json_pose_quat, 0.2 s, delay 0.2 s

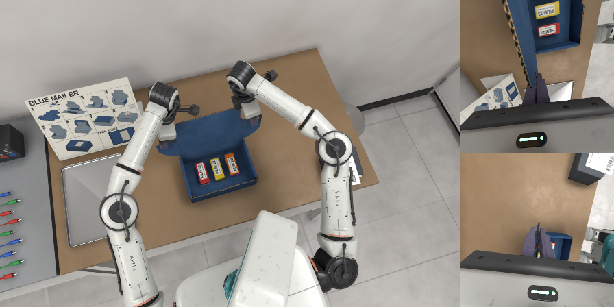R 552 -201 195, -6 -19 -98, -100 5 5, 12. L 560 104 197, -4 19 -98, -100 5 5, 2. Base. Camera 97 40 1181, 35 -12 -93, -31 -95 1
{"right": {"position": [0.552, -0.201, 0.195], "rotation": [0.087, 0.687, -0.720, 0.049], "gripper": 0.012}, "left": {"position": [0.560, 0.104, 0.197], "rotation": [0.053, -0.684, 0.723, 0.082], "gripper": 0.002}, "base": [0.000, 0.000, 0.000]}

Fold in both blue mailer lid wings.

{"right": {"position": [0.549, -0.201, 0.195], "rotation": [0.087, 0.661, -0.744, 0.049], "gripper": 0.000}, "left": {"position": [0.556, 0.104, 0.197], "rotation": [0.054, -0.718, 0.689, 0.083], "gripper": 0.000}}
